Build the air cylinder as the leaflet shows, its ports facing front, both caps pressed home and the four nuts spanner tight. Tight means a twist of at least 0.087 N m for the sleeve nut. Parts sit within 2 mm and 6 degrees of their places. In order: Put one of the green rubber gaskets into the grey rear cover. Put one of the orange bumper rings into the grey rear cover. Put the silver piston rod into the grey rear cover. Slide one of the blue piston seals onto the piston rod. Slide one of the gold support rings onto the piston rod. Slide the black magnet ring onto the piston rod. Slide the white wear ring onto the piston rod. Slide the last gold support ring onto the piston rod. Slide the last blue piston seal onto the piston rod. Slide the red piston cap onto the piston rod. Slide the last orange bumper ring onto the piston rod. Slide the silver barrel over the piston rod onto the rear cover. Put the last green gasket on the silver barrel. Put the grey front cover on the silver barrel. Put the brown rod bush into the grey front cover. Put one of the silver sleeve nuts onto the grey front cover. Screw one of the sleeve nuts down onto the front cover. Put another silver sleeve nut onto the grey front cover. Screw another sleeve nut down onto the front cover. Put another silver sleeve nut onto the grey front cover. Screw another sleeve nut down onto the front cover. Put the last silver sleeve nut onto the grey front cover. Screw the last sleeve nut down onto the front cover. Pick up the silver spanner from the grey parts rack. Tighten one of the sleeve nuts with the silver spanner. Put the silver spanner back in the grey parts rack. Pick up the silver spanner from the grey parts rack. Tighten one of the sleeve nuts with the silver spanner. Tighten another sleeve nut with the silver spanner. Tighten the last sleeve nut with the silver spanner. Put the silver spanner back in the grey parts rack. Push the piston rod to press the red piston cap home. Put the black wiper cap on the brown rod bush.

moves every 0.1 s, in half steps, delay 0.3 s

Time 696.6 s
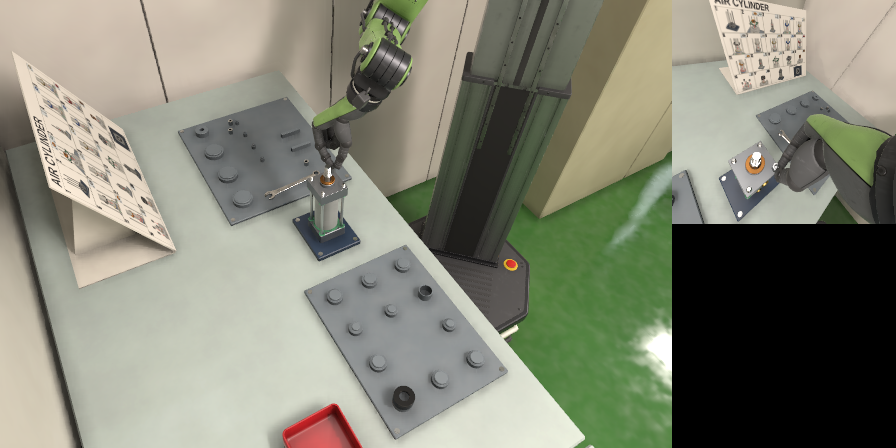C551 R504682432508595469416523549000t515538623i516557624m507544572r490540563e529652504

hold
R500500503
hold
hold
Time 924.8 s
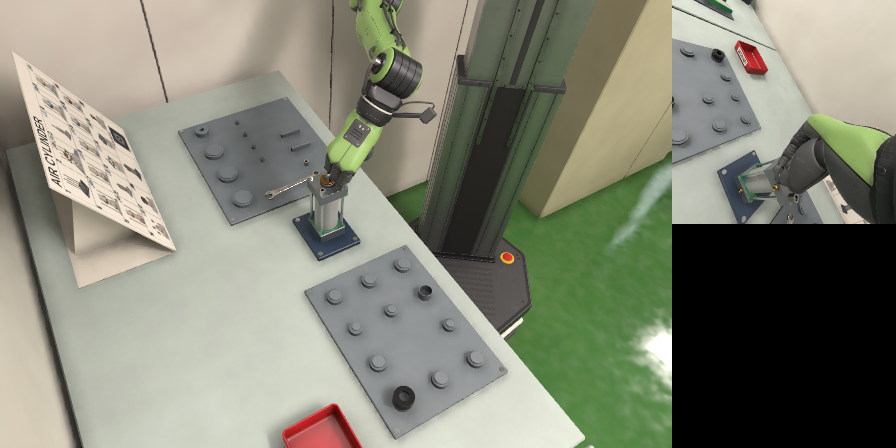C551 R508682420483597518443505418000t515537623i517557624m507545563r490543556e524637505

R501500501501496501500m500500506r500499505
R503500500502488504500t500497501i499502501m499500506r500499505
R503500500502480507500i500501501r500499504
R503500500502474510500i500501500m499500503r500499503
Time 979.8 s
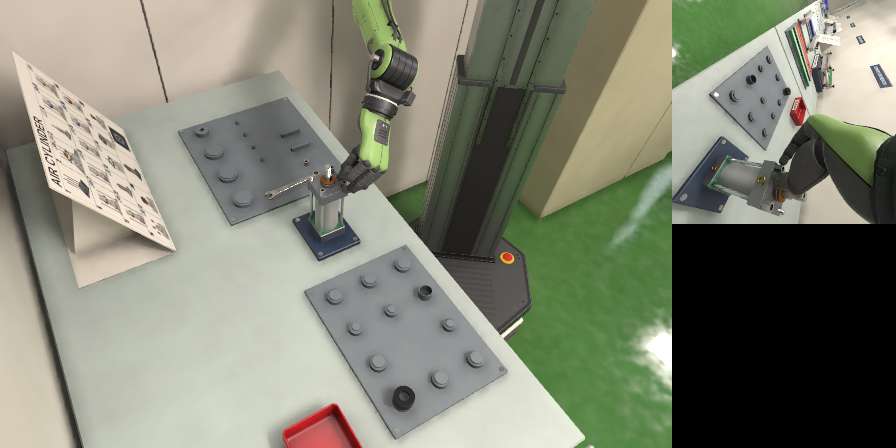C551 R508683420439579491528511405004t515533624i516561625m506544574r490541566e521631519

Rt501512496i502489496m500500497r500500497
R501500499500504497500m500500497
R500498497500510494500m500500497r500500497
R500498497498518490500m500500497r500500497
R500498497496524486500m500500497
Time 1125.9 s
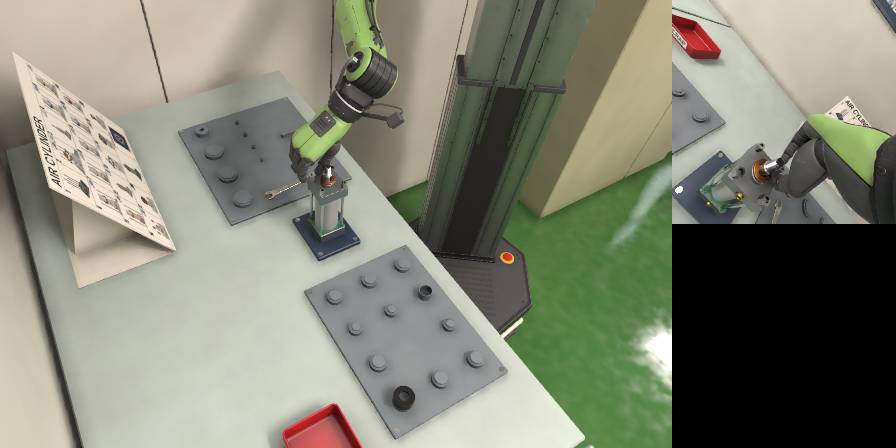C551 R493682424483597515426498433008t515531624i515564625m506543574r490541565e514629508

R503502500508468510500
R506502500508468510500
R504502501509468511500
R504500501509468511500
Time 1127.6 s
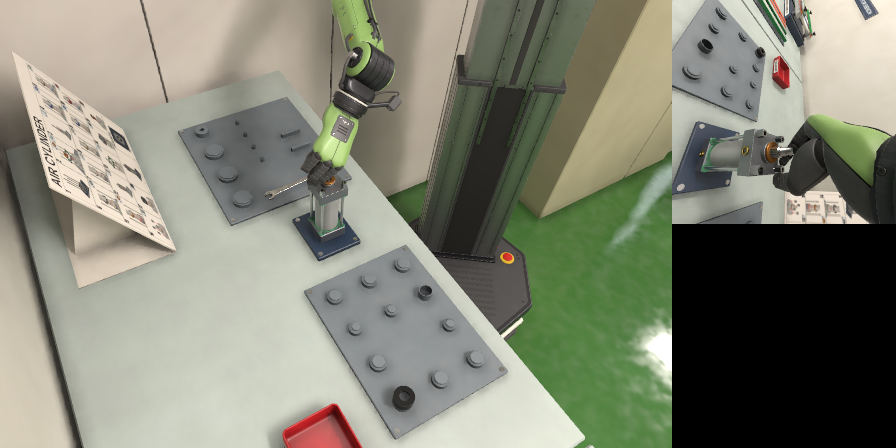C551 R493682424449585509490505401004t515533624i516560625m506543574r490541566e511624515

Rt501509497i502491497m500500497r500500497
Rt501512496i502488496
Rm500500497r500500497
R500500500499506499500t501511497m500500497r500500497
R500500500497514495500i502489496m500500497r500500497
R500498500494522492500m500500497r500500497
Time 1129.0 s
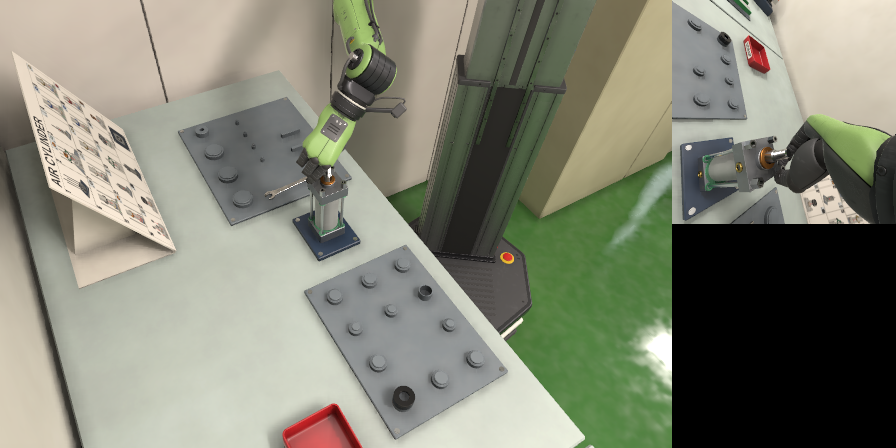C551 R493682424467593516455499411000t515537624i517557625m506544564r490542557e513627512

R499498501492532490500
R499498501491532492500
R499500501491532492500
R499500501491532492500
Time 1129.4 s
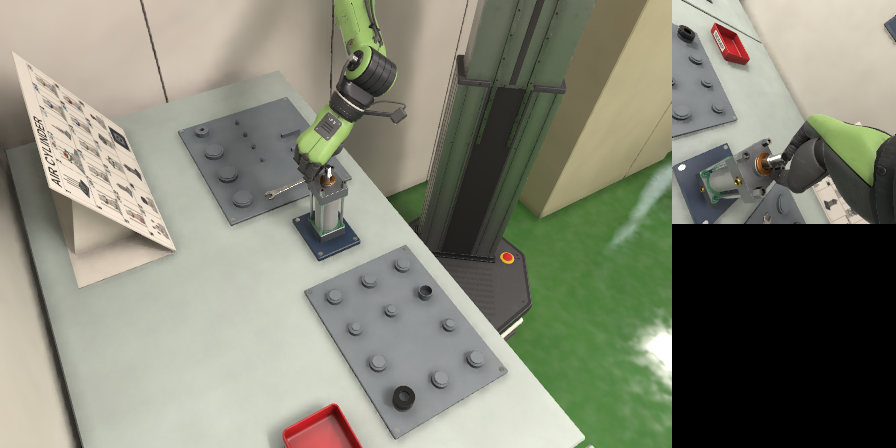C551 R493683424477596516438498422000t515537624i517557625m506545563r490543556e513628510

R499498501491532492500
R499498501490532493500
R499500501490534493500
R499500501493528493500
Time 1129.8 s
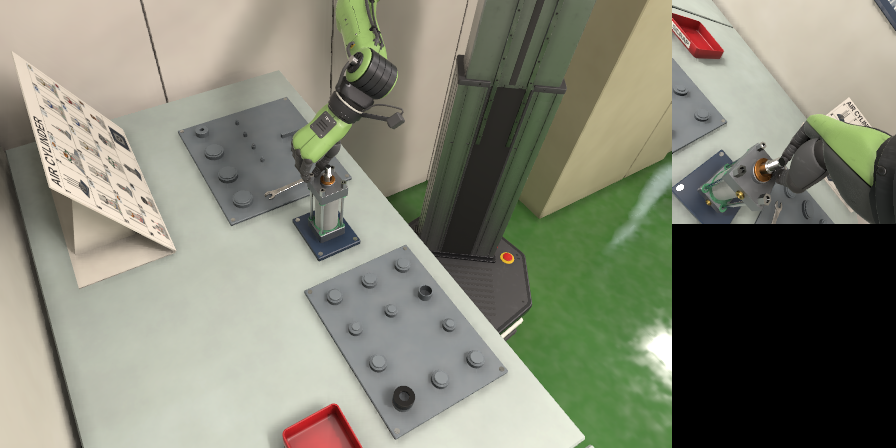C551 R493682424487598514420498441000t515538623i516558625m506545563r490543556e515630507

R500498503496522496500t502508497i501489496
R500498503497514497500t501503499i500495499
Rt500499500i500501500
Rt499498500i500502500
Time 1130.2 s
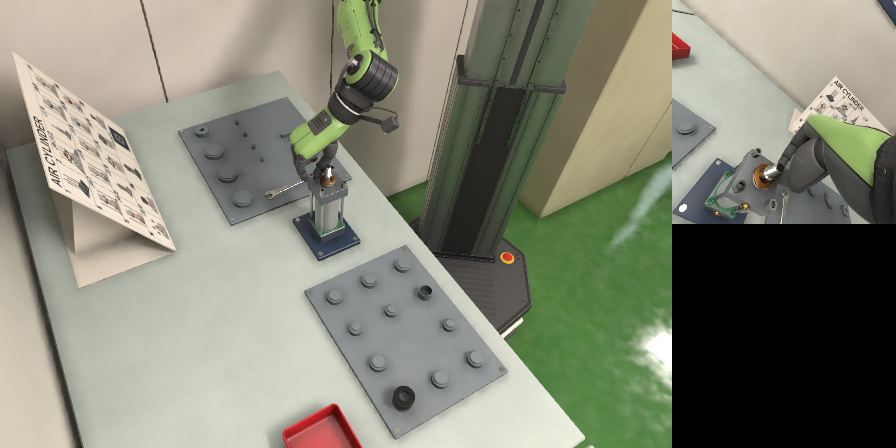C551 R493682424494599510409499459000t515538623i516558625m506545563r490543556e516631505

Rt499497500i500503500
R500500500t500497500i500503500
hold
Rt500498500m500500502r500499502
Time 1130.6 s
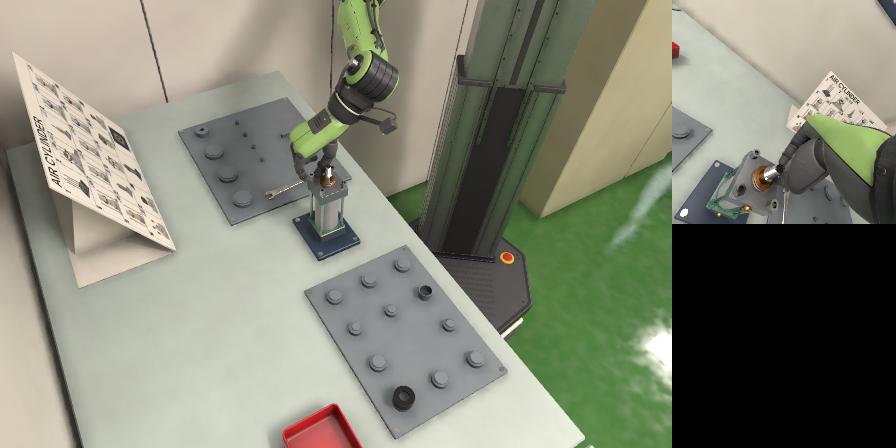C551 R493682425495599509408499461002t515535623i516561626m506545563r490543556e516631504

Rt500498501m500499505r500499505
Rt500498501i499501500m500499504r500498506
Rt500498501m500499507r500499506
Rm500500504r500499504
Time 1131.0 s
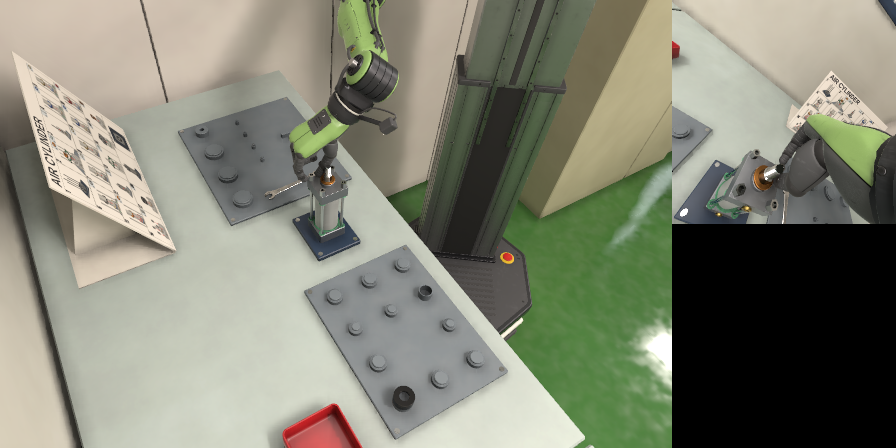C551 R493682424495599510408499461006t515532624i516563626m506544565r490542559e516631504

Rm500500506r500500503
hold
hold
hold
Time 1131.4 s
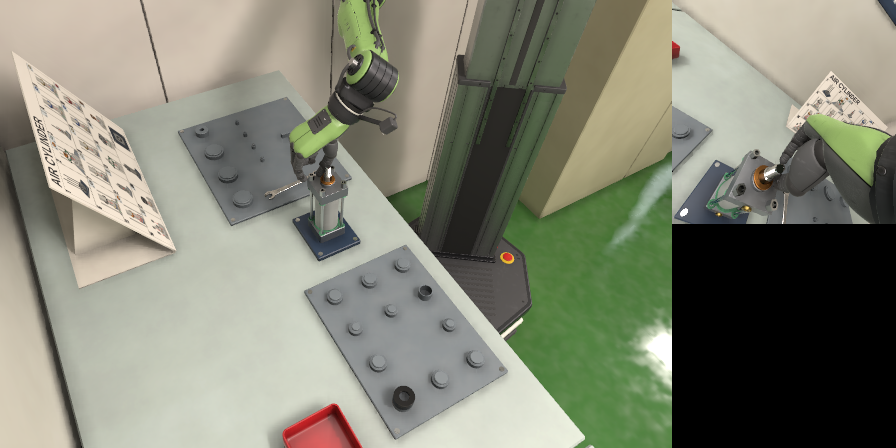C551 R493682424495599510408499461008t515530625i515564626m507543571r490540565e516631504

R500500500501492501500
R500498500504484504500
R500498500507474507500
R501500499507470507500
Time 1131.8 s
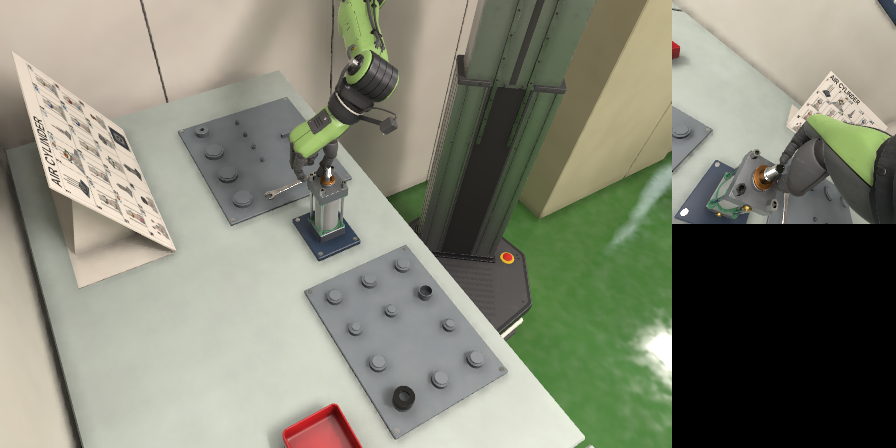C551 R493682424494599510409499459008t514530625i515564626m507543574r490540566e516631505

R501500499509468508500
R504500498509468508500
R504500498509466508500
R504502498509466508500
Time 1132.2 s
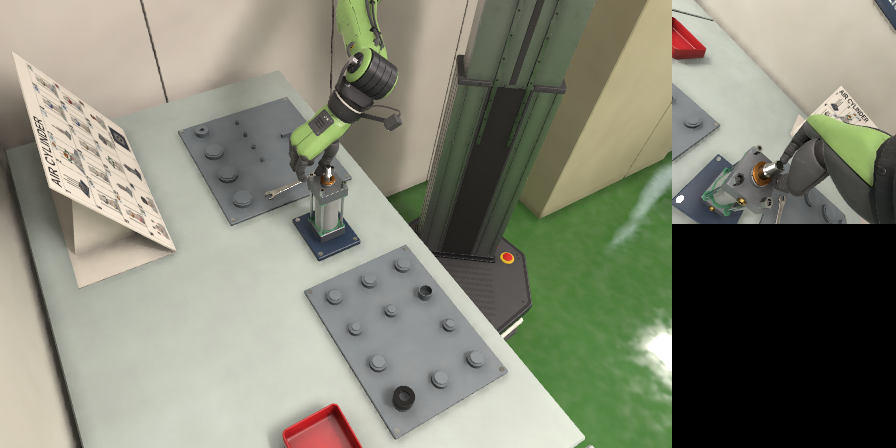C551 R493682424487598514419498441008t515530625i515564626m506543574r490540566e514630507

R503502500510468509500
R503500500510468509500
R503500500509468511500
R503500500508468510500
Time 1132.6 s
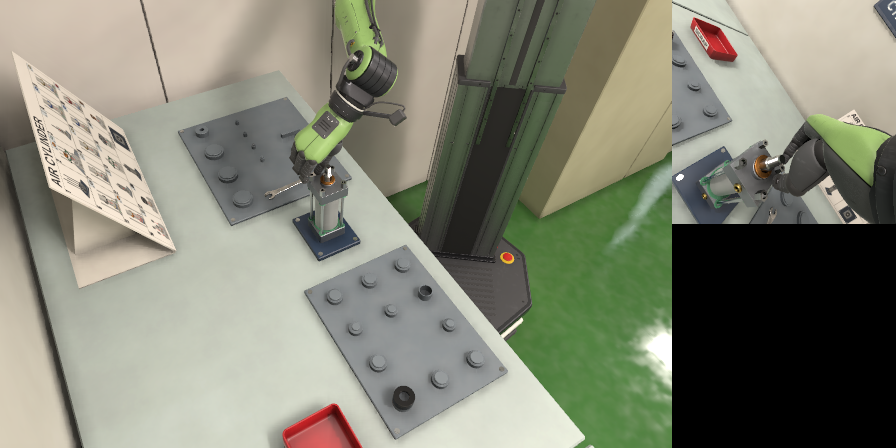C551 R493682424478596516436498424008t515530625i515564626m507543574r490540566e514628509

R503502500508468510500
R504502498509468511500
R506500500509468511500
R504500501508470512500
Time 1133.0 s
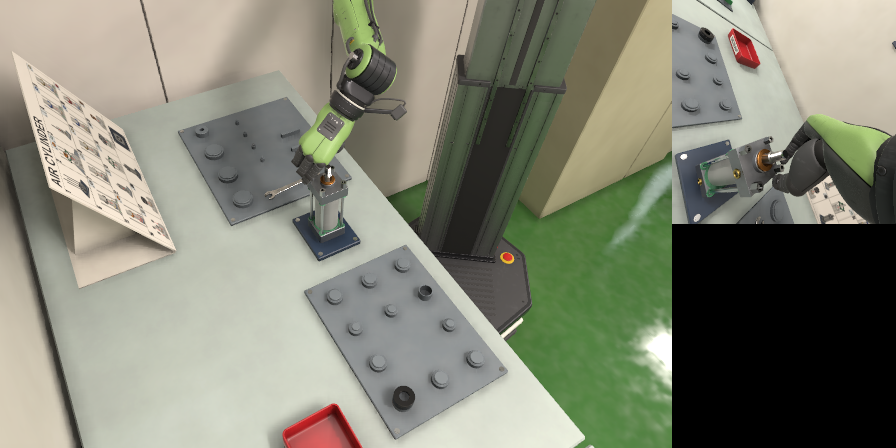C551 R493682424467593516455499411008t515530625i515564626m506543574r490540566e512627512

R504502501508470512500
R504502501508470512500t500502500i500498500
R503502503506476511500
R501502501506482508500
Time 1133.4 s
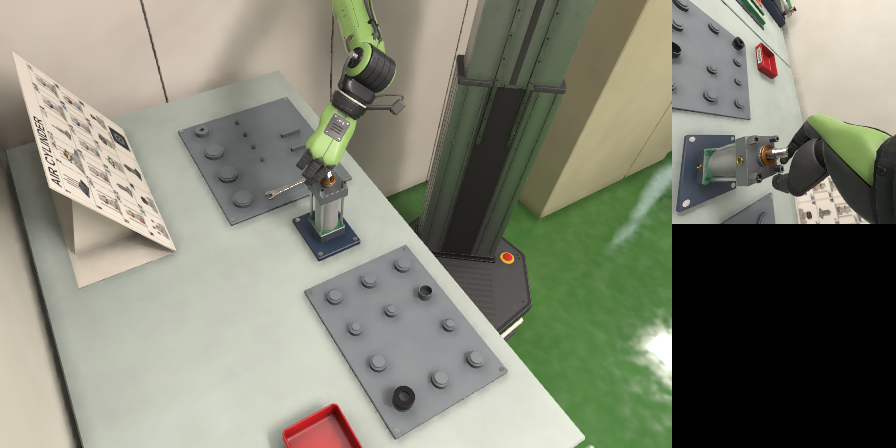C551 R493682424455589513476502403008t515530625i515564626m506543574r490540566e512625514

R503502500503490505500
hold
R500500500
Rt500505500i501495500
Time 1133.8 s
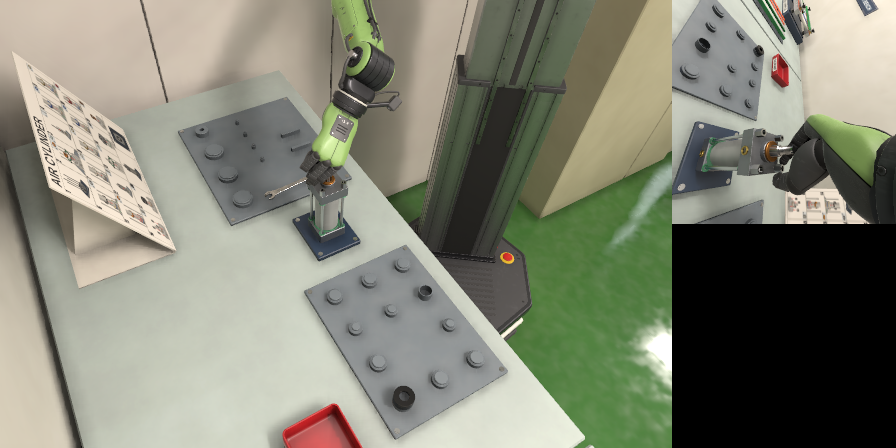C551 R493682424449585510490505401005t515532625i515562626m506543574r490540566e511625515

Rt501505499i501495499
Rt500504500i500496500
Rt500504499i500495499
Rt501509497i502490497m500500497r500500498
Rt501511496i502488496r500500497
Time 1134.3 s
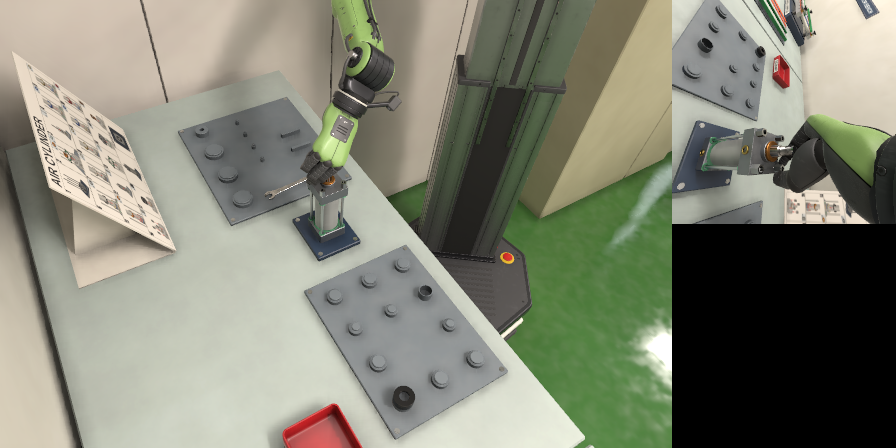C551 R493682424449585510490505401000t515536625i516559626m506543574r490540566e511624515

R500500500499502499500t501507497i502492497m500500497
R501500501497506497500t501506498i501493497m500500497r500500497
R500500500497514495500m500500497r500500497
R500498500495522490500t501509497i501490496m500500497
R500498500492528488500t501511497i502488496m500500497r500500497
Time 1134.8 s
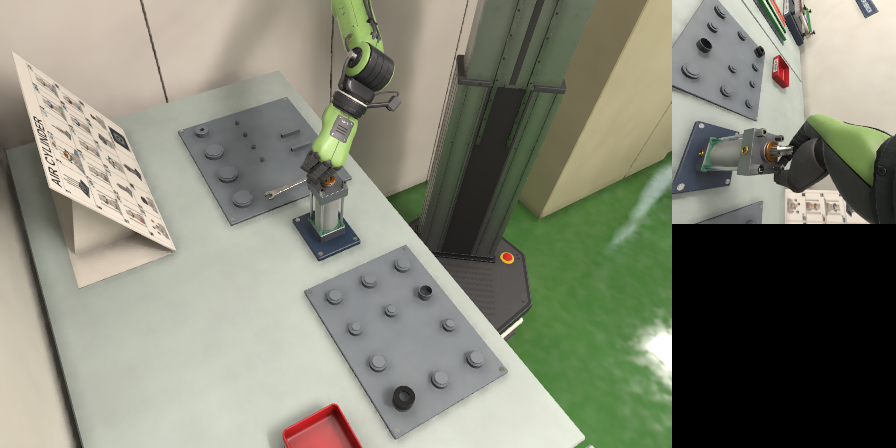C551 R493682424450586510488505401000t515537624i516557625m506543570r490541562e511624515

R499498499492532488500m500500497
R499498499492532488500m500500497r500501497
R499498499491532489500t502511496m500500497
R497498500491532489500
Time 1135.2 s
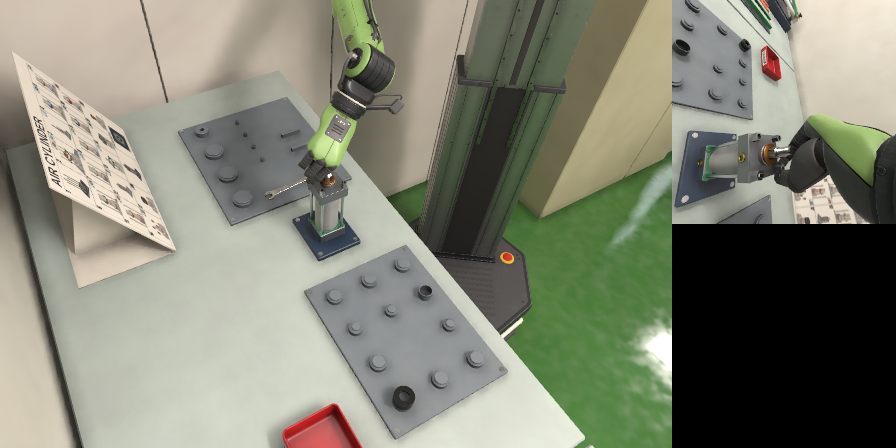C551 R493683424459590514470502405000t514537624i516557625m507544566r490541559e512626513

R497498500491532489500t503510497m500501498r500501499
R500498500491532489500
R500498500491532489500
R499500501490532491500
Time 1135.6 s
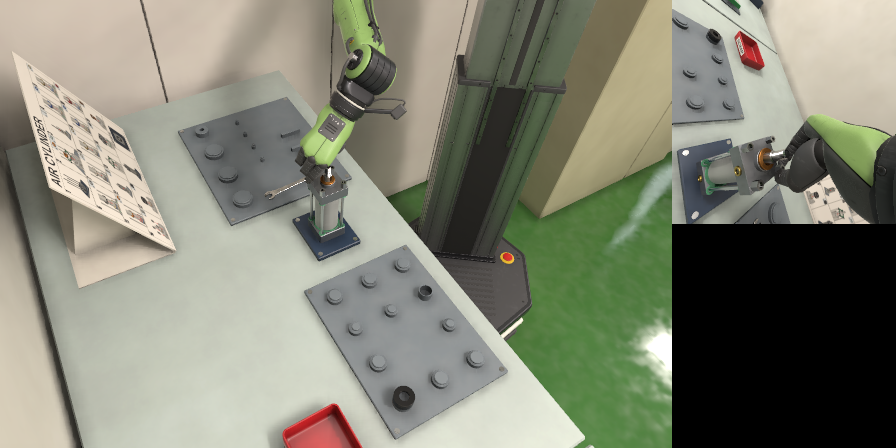C551 R493683424470594517449499414000t514537624i516557625m507544563r490542557e513627511

R499498501491532492500
R499498501491532492500i501492497r499501499
R499498501491532492500t502505498i501493498
R499498501491532492500i500494498
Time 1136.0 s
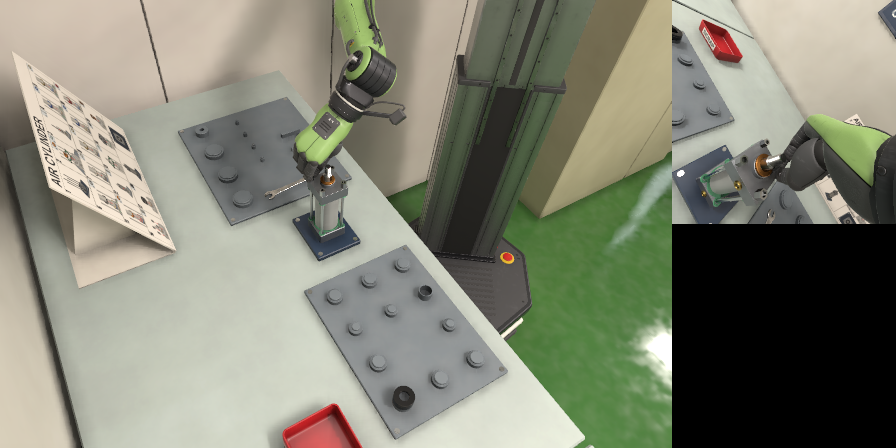C551 R493683424481597516430498428000t515540623i517554624m507545563r490542556e514629509

R499498501491532492500t502504499i500495498
R499498501493532493500t502503499r500500501
R499500501494528495500i500496499m500500501
R499500501494520497500t501502499i501497499
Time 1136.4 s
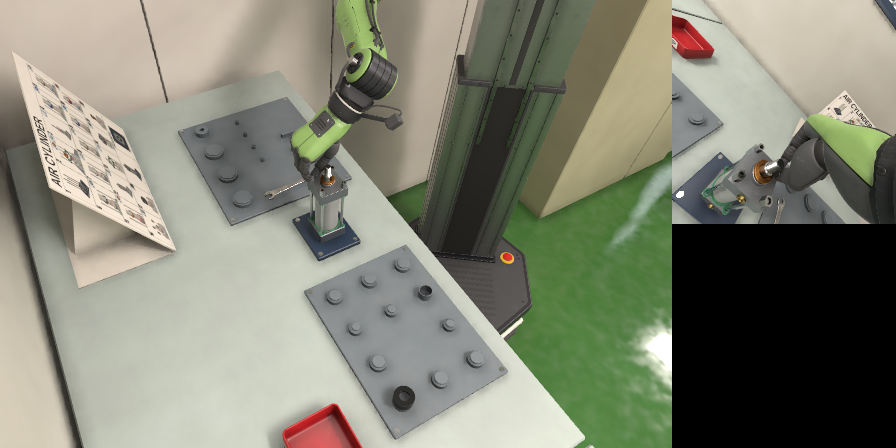C551 R493683424490599512415498447000t515540623i516555625m507545563r489543555e515630506

R500498500496510499500t500501500i500499500
Rt500499500i500501500
R500500500500502500500t500498500i500502500
Rt500496500i500503500
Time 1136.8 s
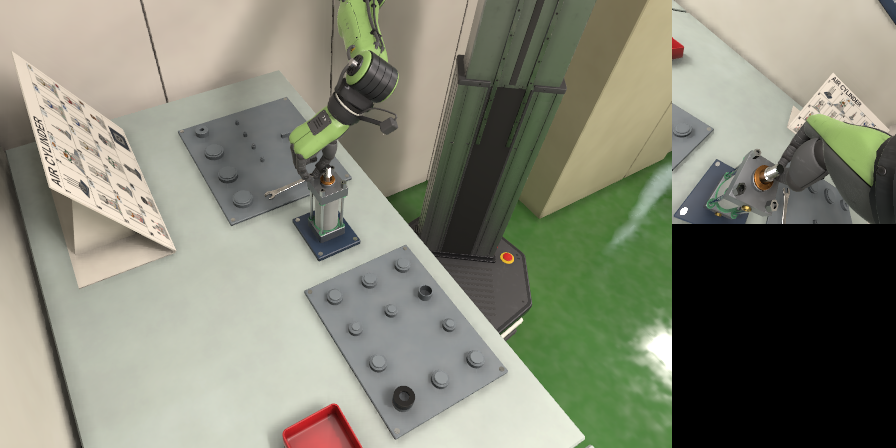C551 R493683424495599509408499460000t516539623i516555625m507545563r489543556e516631505

Rt500495500i499504500
Rt500494500i499505500m500499505r500498504
Rt500495501i499504500m500500506r500499505
Ri500503500r500499505
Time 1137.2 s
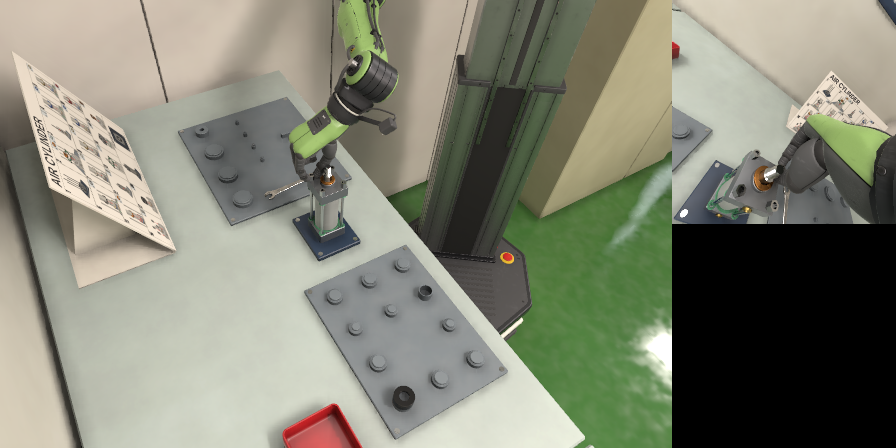C551 R493683424495599509408499461001t515536623i516558625m507545564r489543556e516631504

Rt500498501m499500506r501499505
Rm499499505r501499504
Rr500499503
Ri499500500
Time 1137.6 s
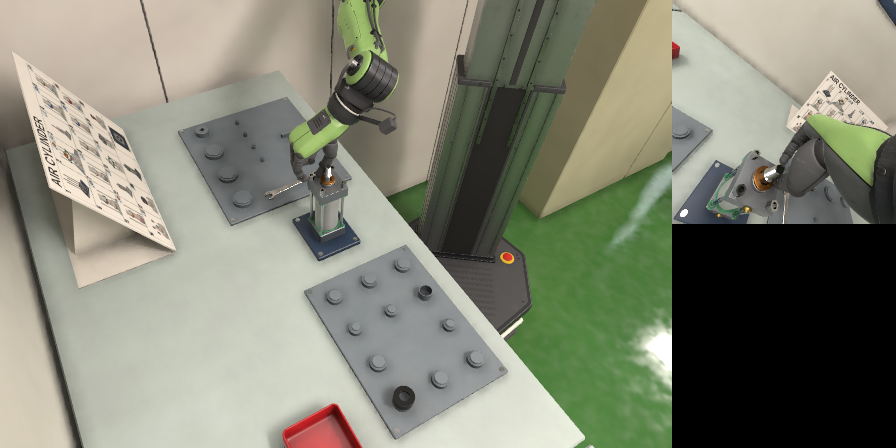C551 R493682424495599509408499461008t515531624i516563625m507544570r490541563e516631504

hold
Rr500500501
hold
hold
hold
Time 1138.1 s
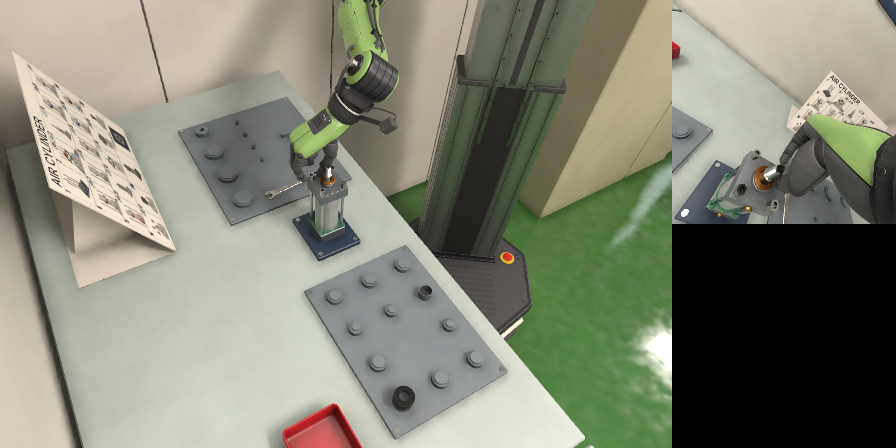C551 R493682424495599509408499461008t514530624i516564625m506544574r490540565e516631504

hold
R500500500503492503500
R500500500504484504500
R500500500506476505500
R500500500507470507500
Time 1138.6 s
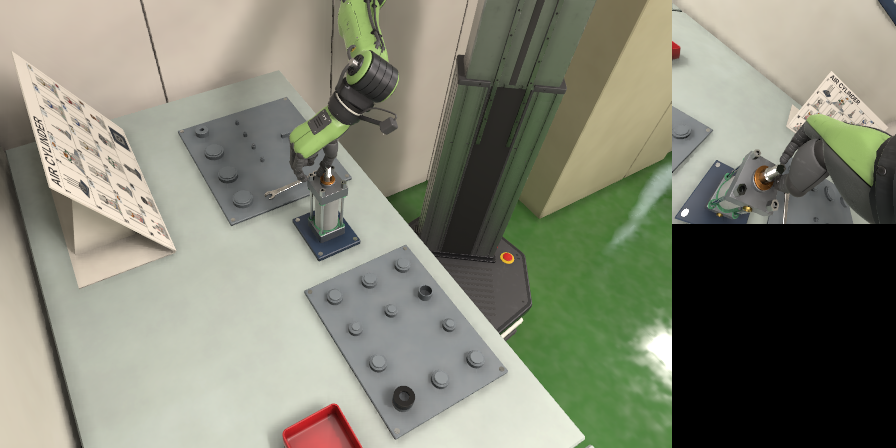C551 R493682424495599509408499461008t514530624i516564625m506544574r490540566e516631504

R500500500509466508500
R500500500510466509500
R501500499510466509500
R501500499509468508500
